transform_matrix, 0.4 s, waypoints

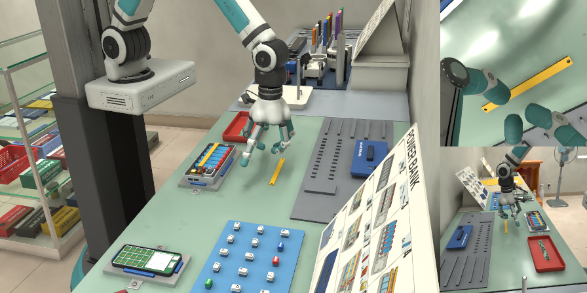R 553 -67 821, -3 -2 -100, 98 18 -3, 21, tips 0 -18 132, 113 -37 129, 11 15 133, -11 15 133, -112 -36 129. Base. Camera 972 -1015 1343, -46 77 -44, 87 48 -7
matrix: -0.179 0.983 -0.030 0.553 0.984 0.178 -0.020 -0.067 -0.015 -0.033 -0.999 0.821; gripper: 0.021; thumb: 0.000 -0.018 0.132; index: 0.113 -0.037 0.129; middle: 0.011 0.015 0.133; ring: -0.011 0.015 0.133; little: -0.112 -0.036 0.129
base: 0.000 0.000 0.000

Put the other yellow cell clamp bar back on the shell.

matrix: -0.171 0.985 -0.019 0.575 0.985 0.170 -0.025 -0.063 -0.021 -0.023 -0.999 0.784; gripper: 0.022; thumb: 0.000 -0.019 0.133; middle: 0.012 0.016 0.133; little: -0.113 -0.036 0.129
